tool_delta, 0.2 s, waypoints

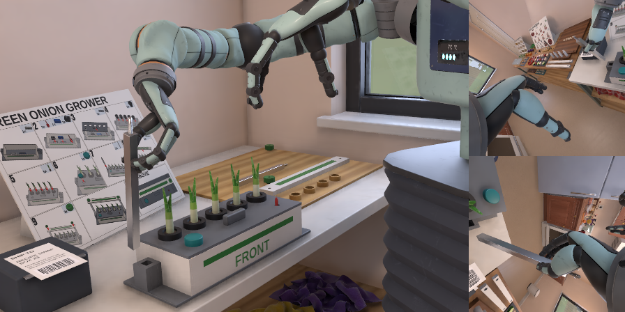R -151 188 745, -60 67 -45, 74 24 -62, 9, tips 12 30 104, 20 51 105, 5 52 104. L 65 86 623, 0 100 0, 93 0 38, 81, tips 13 10 103, 18 -89 104, 3 -90 105. Base. Camera 421, -1 25 97, 100 5 0

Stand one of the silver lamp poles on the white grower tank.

R510504510499498499491t501515494i499492497m500494497 L499500500 B499499501
